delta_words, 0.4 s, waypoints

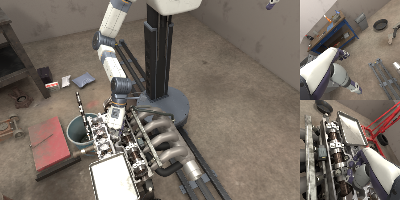R -139 736 476, 0 100 1, -28 1 -96, 1, tips 16 34 106, 19 56 108, 6 44 64, -10 42 57, -22 41 52. L 365 216 507, 0 100 0, -44 0 90, 96, tips 15 12 123, 21 -106 124, 4 -106 125, -13 -107 122, -28 -104 102. Base. Camera 1474, -1 74 68, 100 1 0

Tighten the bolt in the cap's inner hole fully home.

R right 1 near 2 ccw 42 open 4t500497500i500502500m500500500r500500500l501500500 L left 1 B500500500
